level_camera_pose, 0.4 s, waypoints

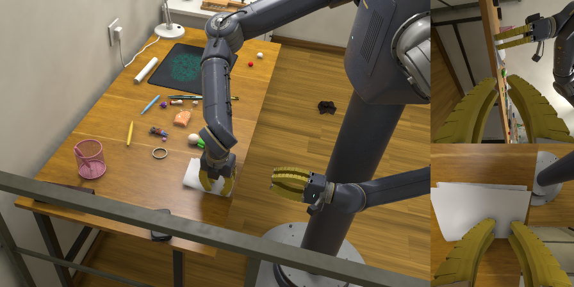R 57 945 831, 5 99 14, 95 0 -32, 28. L 229 930 858, -95 4 31, -4 -100 1, 20. Camera 953, 4 68 74, 100 -5 0
R514736458505599514595500468028 L557732465405504531496400501020

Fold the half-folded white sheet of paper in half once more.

R514738458501600502595500470025 L557733465405504531496400501018
